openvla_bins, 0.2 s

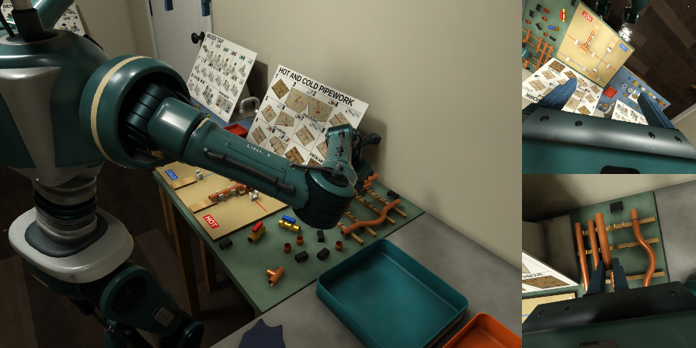R 267 32 995, 37 56 74, 61 46 -65, 14. L -184 -412 881, -1 82 58, -85 -31 43, 110. Base. Camera 683, 1 -82 -58

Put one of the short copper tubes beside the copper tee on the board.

112 125 113 128 112 116 0 128 128 128 128 128 128 255 128 128 128
